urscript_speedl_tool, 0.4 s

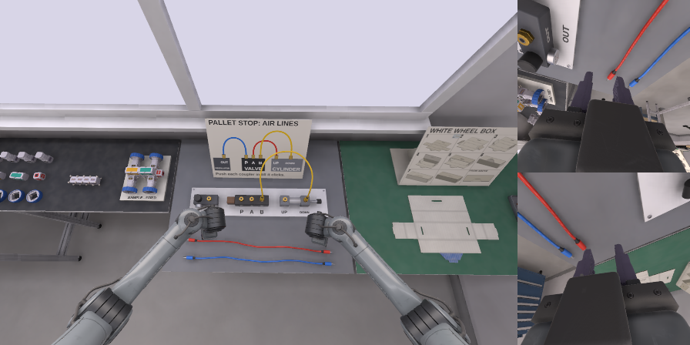R 263 936 97, 36 93 -4, 30 -8 95, 37. L -215 923 121, -35 94 -1, 16 5 -99, 37. Base. Head 0 69. Camera 1020, 0 93 36, 100 0 0

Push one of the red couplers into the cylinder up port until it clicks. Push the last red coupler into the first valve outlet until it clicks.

speedl(in_tool([-0.043, -0.083, 0.044, -0.06, -0.52, -0.37]), a=5) # right
rq_move(156) # right
speedl(in_tool([-0.083, 0.041, 0.087, 0.14, -0.55, 0.39]), a=5) # left
rq_move(156) # left
set_base([0.000, 0.000, 0.000])
set_head([0.00, 0.00])
